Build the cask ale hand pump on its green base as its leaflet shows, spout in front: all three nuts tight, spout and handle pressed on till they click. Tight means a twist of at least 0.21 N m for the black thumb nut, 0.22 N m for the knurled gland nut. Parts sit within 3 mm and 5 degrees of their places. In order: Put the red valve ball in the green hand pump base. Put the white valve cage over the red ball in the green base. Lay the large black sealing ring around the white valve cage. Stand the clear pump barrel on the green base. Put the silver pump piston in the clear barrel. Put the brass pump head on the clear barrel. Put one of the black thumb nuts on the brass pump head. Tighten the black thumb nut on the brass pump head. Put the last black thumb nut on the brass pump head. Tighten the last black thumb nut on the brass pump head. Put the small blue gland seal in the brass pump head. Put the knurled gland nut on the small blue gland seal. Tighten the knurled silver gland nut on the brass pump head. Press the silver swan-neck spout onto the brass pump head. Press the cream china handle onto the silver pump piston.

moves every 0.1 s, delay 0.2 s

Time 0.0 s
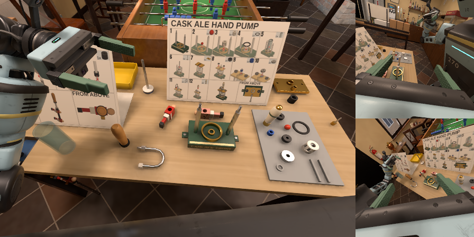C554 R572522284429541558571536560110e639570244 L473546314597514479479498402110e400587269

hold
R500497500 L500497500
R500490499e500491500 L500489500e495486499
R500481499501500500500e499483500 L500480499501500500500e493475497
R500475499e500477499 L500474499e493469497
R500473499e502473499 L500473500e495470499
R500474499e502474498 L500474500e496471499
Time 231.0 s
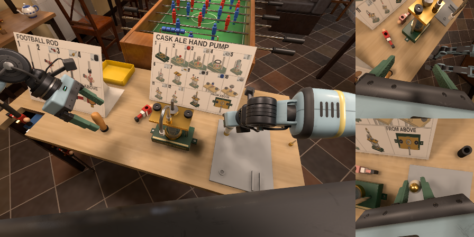C554 R551628340496588546600500508030e621556287 L434599325552585509528493404101e366557255

L479503496504488503500
L485503497502492502500
L492502499501496501500
hold
hold
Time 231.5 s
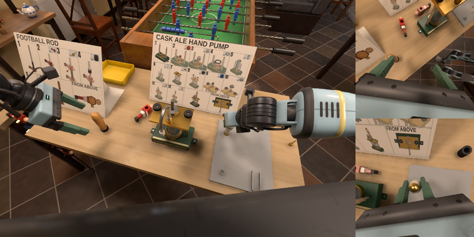C554 R551628340496589546600500508030e621556287 L425601323545586522543500410101e361555245

hold
R500489500
R500478501e503488500
R498470500500498500500e503485500
R494467499500496500500e502484501
R485463499499493500500e496483506
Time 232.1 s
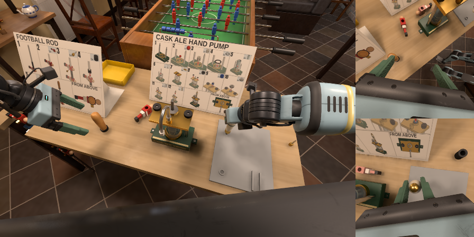C554 R550618340495589546599500510030e622552287 L425600323545586522543500410101e361555245

R475460500499491500500e491483511
R468460499499490499500e485483516
R465463497499490499500e481483518 Le500496500
R463463497500490500500e478483518
R463464498500490501500e477483517
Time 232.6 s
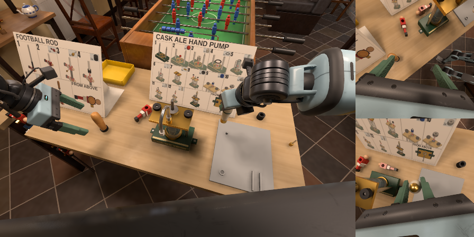C554 R535598339488589544596499527030e617543293 L425600323545586522543500410101e361555245

R463465499500490500500e475483517
R463463501500491500500e474481516
R463464501500491501500e474482514
R462466500500491501500e472482513
R459470499501491501500
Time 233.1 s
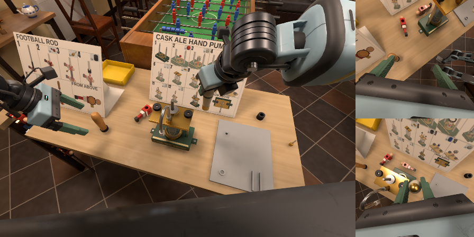C554 R515578338480589541590500544030e603533302 L425600323545586522543500410101e361554245

R456476498501491500500
R459485497501492500500
R467495498501494501500
R480504499500496501500
R491509499500498500500
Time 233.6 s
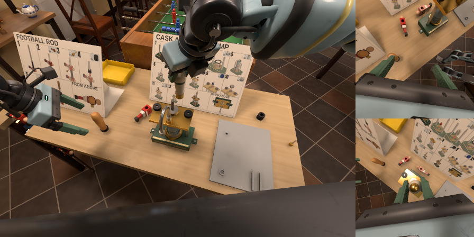C554 R496570337475589539583500555030e586528308 L425600323545586522543500410101e361554245

hold
R500502500
R500500500
hold
R500501500
R500505500
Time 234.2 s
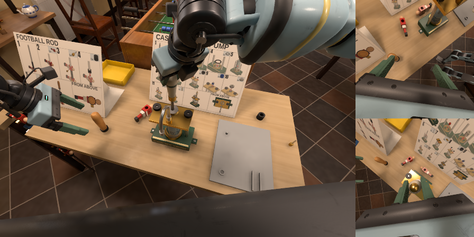C554 R493572337474589538582500557030e584529309 L425600323545586522543500410101e361554245

R499509500
R499511500
R500511500
R500511500
R500508500
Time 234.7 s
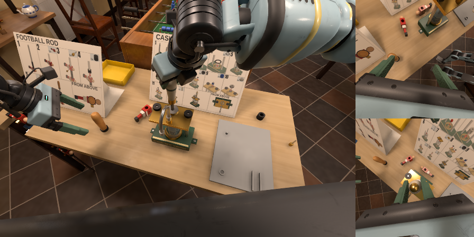C554 R493577337474589538582500557030e584532309 L425600323545586522543500410101e361554245

R500505500
R500505499e500500500
Re500499500
hold
R500505500
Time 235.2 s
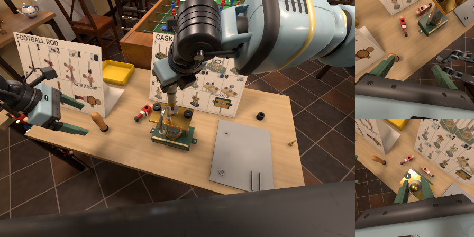C554 R493579337474588539583500556030e584532309 L425600323545586522543500410101e361554245

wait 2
R499503500
R499501500
R499498500
R500495500
R500493500
R500493499
L500500500
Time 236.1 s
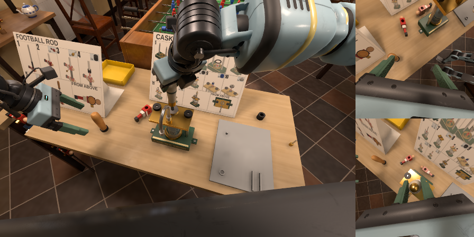C554 R493577337474589538582500557030e584531309 L425600323545586522543500410101e361554245

hold
R500498500
hold
hold
R500503499
R500506499
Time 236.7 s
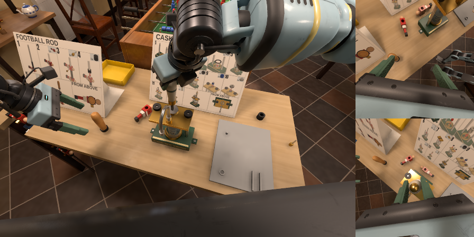C554 R493576337474589538582500557030e584531309 L425600323545586522543500410101e361554245

R500507499
R500506500
R499504500
hold
hold
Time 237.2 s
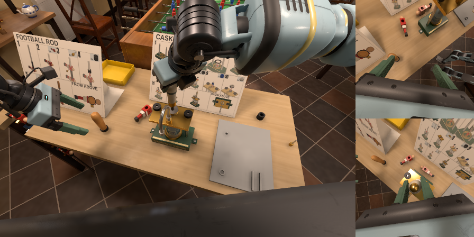C554 R493579337474588539582500557030e584532309 L425600323545586522543500410101e361554245

R500503500500500500520
hold
hold
hold
R500498499
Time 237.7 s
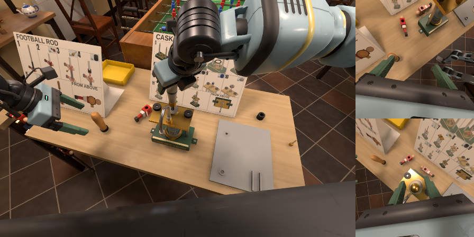C554 R493579337474588539583500556050e584533309 L425600323545586522543500410101e361554245

R503490495
R506480491
R508476491
R510477491
R519477491500501500500e517486492
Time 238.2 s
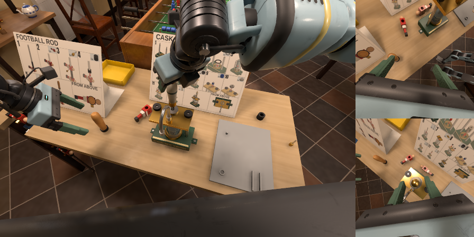C554 R495571334474588539583500556050e586529308 L425600323545586522543500410101e361554245

R531478490500503500507e529486487
R543483491500504501500
R550491494500504501526
R555499496500504500500
R555502497501503500529
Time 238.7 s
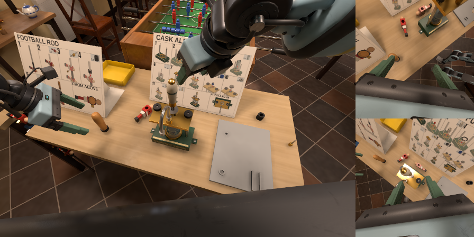C554 R513563330475588541585500552072e603526301 L425601324545586522543500410101e361554246

R555504497501503500500e548509464
R555505497501504500500e543508461
R554505497501504500500
R551505497500503500500
R542503498500503500500
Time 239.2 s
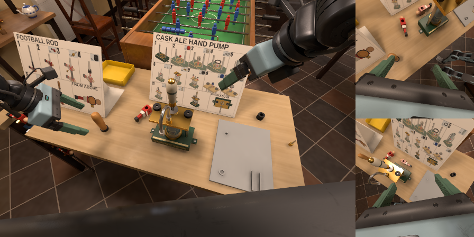C554 R546565328477587544589500546101e628531281 L425600323545586522543500410101e361554245

R531501499
R516501500500501500500
hold
R500500500
hold
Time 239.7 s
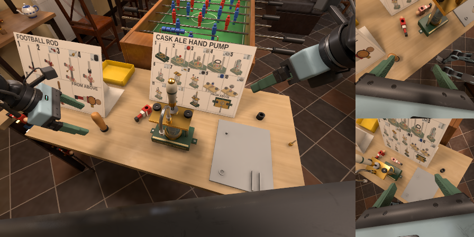C554 R557566328478587545590500544101e636534269 L425600324545586522543500410101e361554245

hold
hold
hold
hold
hold
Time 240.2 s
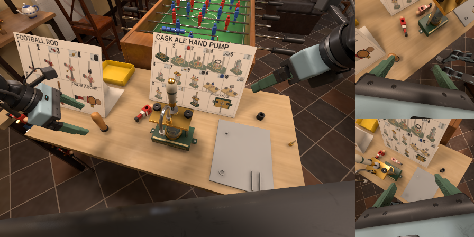C554 R557566327478587545590500544101e636534269 L425600324545586522543500410101e361554245

hold
hold
hold
hold
hold
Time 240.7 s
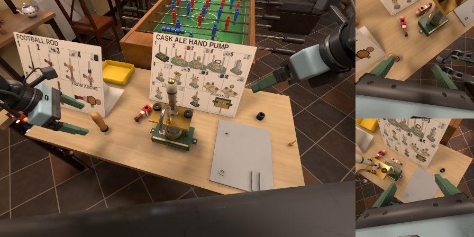C554 R557566327478587545590500544101e636534269 L425600324545586522543500410101e361554245

done
